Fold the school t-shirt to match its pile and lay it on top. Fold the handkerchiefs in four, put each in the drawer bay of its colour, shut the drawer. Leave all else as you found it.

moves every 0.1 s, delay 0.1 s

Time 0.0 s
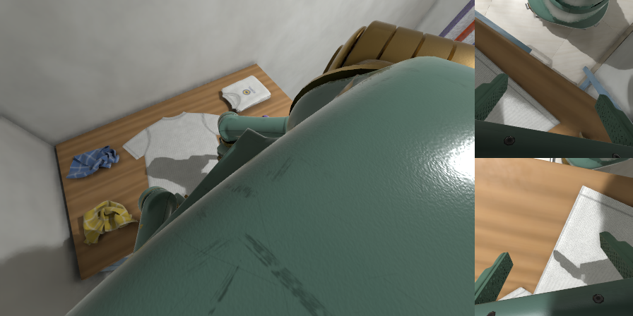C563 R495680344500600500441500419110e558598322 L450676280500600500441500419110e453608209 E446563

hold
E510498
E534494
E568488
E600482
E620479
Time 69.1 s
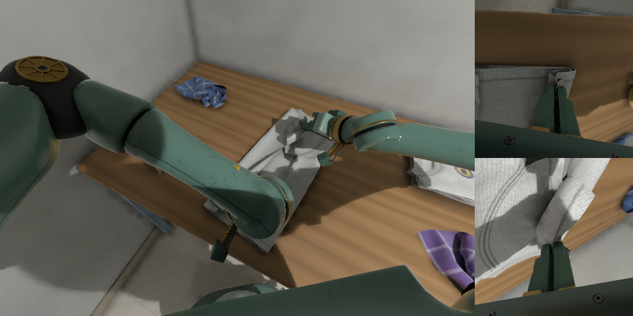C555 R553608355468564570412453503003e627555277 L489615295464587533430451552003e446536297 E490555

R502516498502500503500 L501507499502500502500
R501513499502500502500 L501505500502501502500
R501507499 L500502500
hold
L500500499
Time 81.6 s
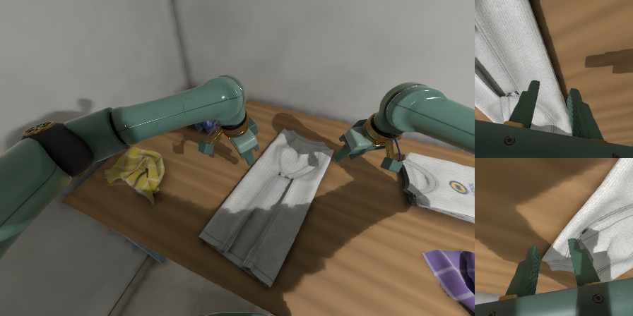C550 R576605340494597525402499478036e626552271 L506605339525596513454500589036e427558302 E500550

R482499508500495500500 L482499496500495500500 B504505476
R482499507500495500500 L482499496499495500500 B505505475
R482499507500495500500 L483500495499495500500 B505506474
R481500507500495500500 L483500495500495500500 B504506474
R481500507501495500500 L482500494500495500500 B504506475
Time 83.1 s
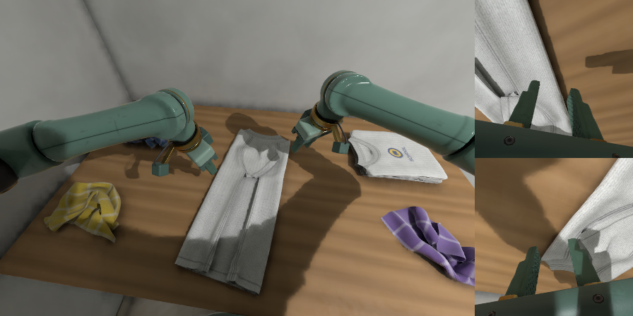C550 R547605350488597522412500453036e607556290 L480605330520596519432500573036e402557292 E500550

R483500502500496500500 L487500493500496500500 B504505479
R484499502500496500500 L487500493500496500500 B504505480
R485499502500496501500 L488500492500496500500 B504504480
R485499501500496501500 L489500493499496500500 B503504481
R487500501500496500500 L490500493499497500500 B503504482
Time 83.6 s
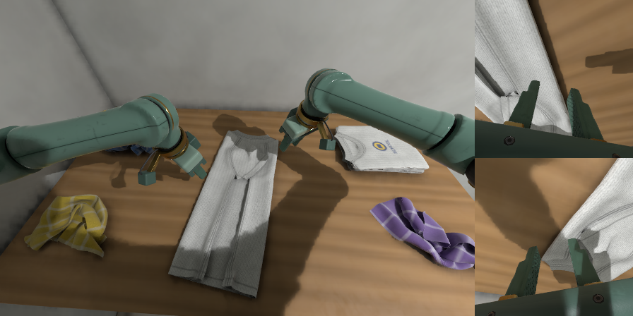C550 R538605351486597521416499446036e601556293 L473605327519596521427500568036e395557288 E500550

R487499500501497500500 L490499493500497500500 B503504484
R488499500501497500500 L490499494500497500500 B503504485
R489500500500497500500 L492499494500497500500 B503503486
R490499500500497500500 L493499494500497500500 B502503487
R491499500500498500500 L493500495500498500500 B502503488
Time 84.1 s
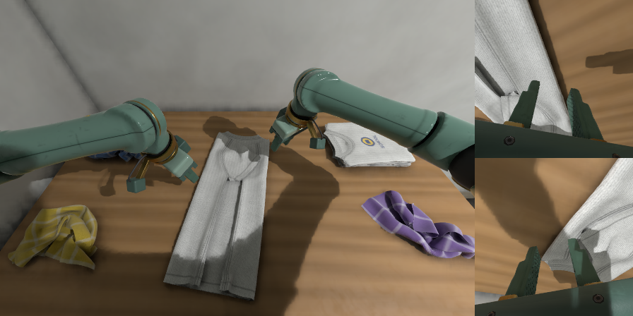C550 R531605351485597520419499441036e597557296 L468605323518596521423500564036e391556285 E500550

R491499500500498500500 L493500495500498500500 B502502489
R492500500500498500500 L494500496500498500500 B502502490
R495500500 L496499496 B501502492
R495499500500499500500 L496499497500499500500 B501502493
R495499499 L497499497 B501501494
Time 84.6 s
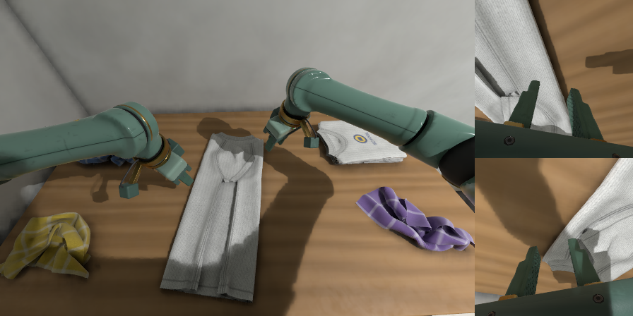C550 R528605351484597520421499439036e594557297 L465605321517596522421500561036e388555283 E500550

R497499500500499500500 L498500498500499500500 B501501496
R499500500 B500501498
L499499499
hold
R500499499
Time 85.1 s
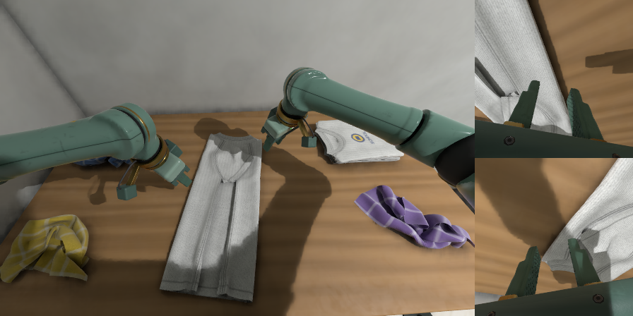C550 R526605352484597519422499438036e593557298 L464605321517596522420500560036e387555283 E500550

hold
hold
R498499502501498501500 L503499510500503499500
R497500506501496501500 L506499521501507499500
R495501510501493502500 L507500532501511499500
